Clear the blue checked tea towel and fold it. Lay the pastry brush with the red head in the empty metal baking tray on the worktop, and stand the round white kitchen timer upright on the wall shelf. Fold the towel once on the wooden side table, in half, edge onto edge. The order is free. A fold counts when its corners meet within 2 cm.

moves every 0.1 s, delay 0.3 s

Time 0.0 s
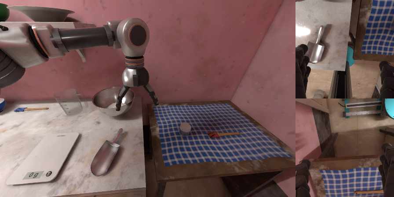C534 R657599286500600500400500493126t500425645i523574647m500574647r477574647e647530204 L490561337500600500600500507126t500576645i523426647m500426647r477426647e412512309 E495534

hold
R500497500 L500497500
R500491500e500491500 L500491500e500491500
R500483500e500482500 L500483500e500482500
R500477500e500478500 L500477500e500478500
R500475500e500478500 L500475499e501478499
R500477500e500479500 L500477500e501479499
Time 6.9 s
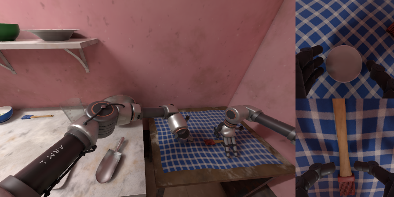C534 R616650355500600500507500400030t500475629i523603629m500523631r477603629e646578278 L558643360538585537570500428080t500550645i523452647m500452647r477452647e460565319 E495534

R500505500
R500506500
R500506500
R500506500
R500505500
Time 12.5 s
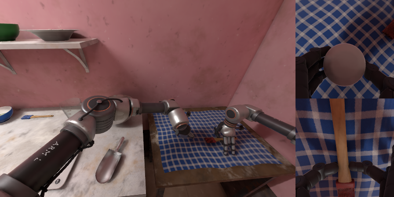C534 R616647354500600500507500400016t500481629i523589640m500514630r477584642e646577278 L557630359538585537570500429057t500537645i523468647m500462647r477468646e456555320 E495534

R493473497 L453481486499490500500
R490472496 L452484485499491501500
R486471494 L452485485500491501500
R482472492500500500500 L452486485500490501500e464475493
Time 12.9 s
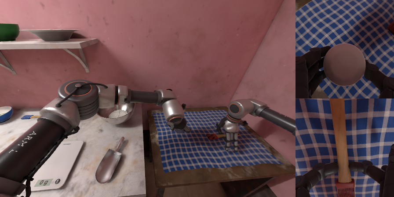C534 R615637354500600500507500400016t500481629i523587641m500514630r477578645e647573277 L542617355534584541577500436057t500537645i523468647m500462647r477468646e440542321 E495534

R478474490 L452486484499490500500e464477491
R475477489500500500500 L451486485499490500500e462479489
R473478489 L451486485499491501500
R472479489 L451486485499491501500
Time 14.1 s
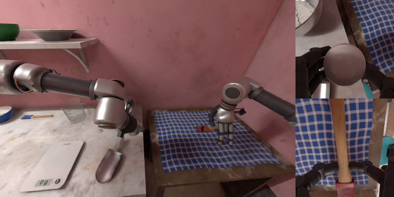C534 R584605341500600501507501400016t500481629i523587641m500514630r477578645e642569288 L477597336514585551597500474057t500537645i523468647m500462647r477468646e389519302 E495534

R473479488e490479516 L452486485499490501500e461501463
R472480489e489477516 L452486486500491501500e463504460
R473481489e488476515 L453486486500491500500e464508457
R476482490e488476513 L457487487499491500500
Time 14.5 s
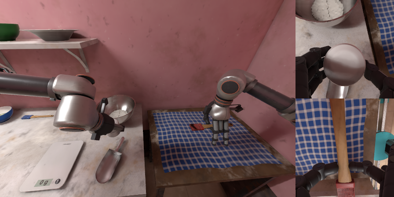C534 R571596336500600502506502400016t500481629i523587641m500514630r477578645e638561295 L456590329506585553599500489057t500537645i523468647m500462647r477468646e371518287 E495534

R480484491e489480511 L464490489499492501500
R484487493500500501500e491484508 L472492492500494501500
R490492496e495488504 L481494494500496500500
R496497498 L491497497
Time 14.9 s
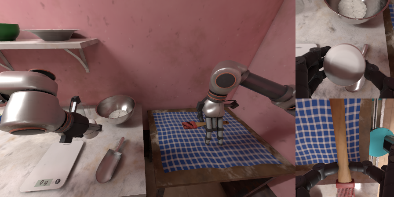C534 R560587331501600502506502400016t500481629i523587641m500514630r477578645e633551301 L436585324499585553600500502057t500537645i523468647m500462647r477468646e357522269 E495534

hold
hold
hold
hold
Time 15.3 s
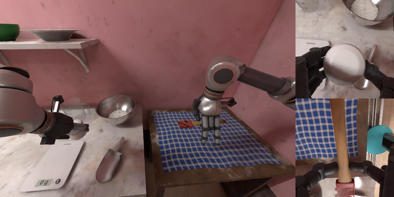C534 R556585330500600502506502400016t500481629i523587641m500514630r477578645e632548302 L429583322497585553600499506057t500537645i523468647m500462647r477468646e353525264 E495534

E507499
E528494
E560488
E592482
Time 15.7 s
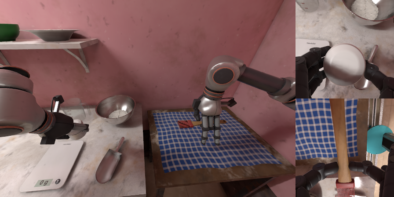C534 R557585329500600502506502400016t500481629i523587641m500514630r477578645e632548301 L430583322497585553600500506057t500537645i523468647m500462647r477468646e353525265 E496533

E613478
E617477
E603479
E573485
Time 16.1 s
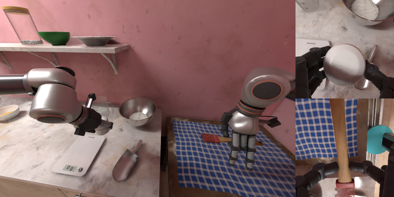C530 R586586304500600502473502404016t500481629i523587641m500514630r477578645e649550253 L464584339515585551596500473057t500537645i523468647m500462647r477468646e373527311 E515530

hold
hold
hold
hold
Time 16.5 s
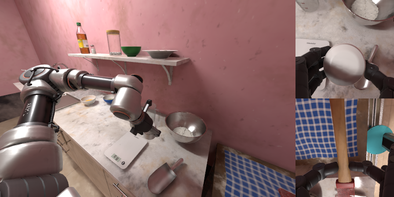C525 R608588267501600502440502420016t500481629i523587641m500514630r477578645e647551196 L507586344532585542580500440057t500537645i523468647m500462647r477468646e411528350 E536525

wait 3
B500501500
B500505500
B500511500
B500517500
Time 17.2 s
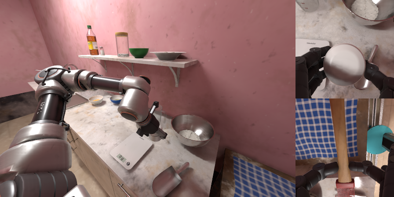C525 R609588265501600502438502421016t500481629i523587641m500514630r477578645e647551194 L509586344533585542579500438057t500537645i523468647m500462647r477468646e414528352 E537525

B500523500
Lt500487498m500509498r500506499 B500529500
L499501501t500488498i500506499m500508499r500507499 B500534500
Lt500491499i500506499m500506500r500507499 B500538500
